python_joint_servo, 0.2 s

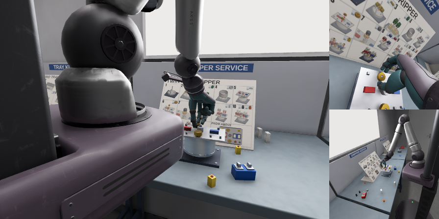R joints 15 30 22 130 38 -20 -38, 467 36 116, 0 -1 -100, 100 -3 0, 33, tips 15 23 125, 24 71 125, 7 71 126, -10 40 66, -22 40 59. Torso joints 786. Base. Camera -107 -240 311, 78 58 -23, 60 -80 1
arm.servo_j([0.270, 0.529, 0.388, 2.274, 0.657, -0.355, -0.670])
arm.gripper.move(0.033)
arm.move_thumb(0.015, 0.023, 0.125)
arm.move_index(0.024, 0.071, 0.125)
arm.move_middle(0.007, 0.071, 0.126)
arm.move_ring(-0.010, 0.040, 0.066)
arm.move_little(-0.022, 0.040, 0.059)
torso.move(0.786)
base.move(0.000, 0.000, 0.000)

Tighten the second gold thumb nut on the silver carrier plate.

arm.servo_j([0.680, 0.636, 0.677, 2.221, 0.102, -0.144, -0.741])
arm.move_middle(0.007, 0.071, 0.125)
